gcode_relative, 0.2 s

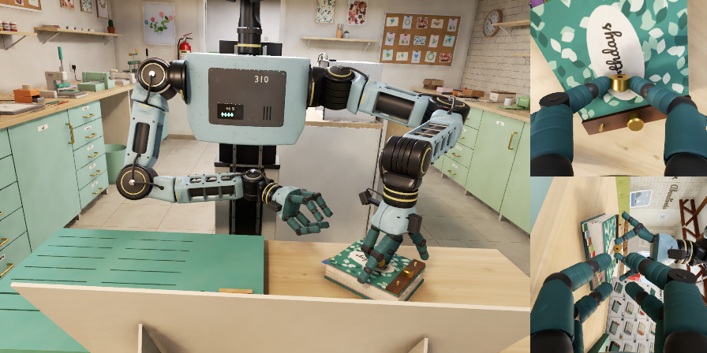R 303 188 70, 68 72 -12, 7 10 99, 13, tips 18 -14 131, 19 15 131, -19 15 131, -19 -14 131. L 452 298 52, 0 0 -100, -50 86 0, 16, tips 19 17 131, 19 -15 131, -19 -86 120, -19 86 120. Base. Camera 1062 40 441, -94 2 -33, 0 100 4

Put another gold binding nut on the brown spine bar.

T1 G91 G1 X0.0 Y0.0 Z0.0 A0.0 B0.0 C0.0 S13.2
T2 G91 G1 X0.0 Y0.0 Z0.0 A0.0 B0.0 C0.0 S1.1
T2 M100 (thumb) 1.5 -3.1 0.0
